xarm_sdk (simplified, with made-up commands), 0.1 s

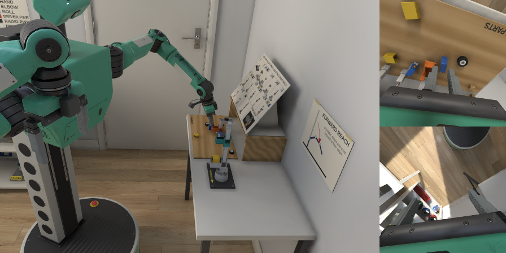R 399 -359 525, 1 -1 -100, 0 100 -1, 110. L 434 625 58, 22 14 -96, -53 85 0, 23. Base. Camera 822 -742 903, -30 79 -53, 92 39 6
right.set_servo_cartesian([398.8, -359.0, 524.6, -179.6, 0.7, -179.9])
right.set_gripper_position(850)
left.set_servo_cartesian([434.3, 625.4, 58.1, 180.0, 15.2, -148.1])
left.set_gripper_position(176)
base.move(0.0, 0.0, 0.0)

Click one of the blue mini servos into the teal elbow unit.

right.set_servo_cartesian([398.9, -359.2, 524.5, -179.6, 0.6, -179.9])
left.set_servo_cartesian([433.9, 625.9, 43.3, 180.0, 15.3, -148.1])
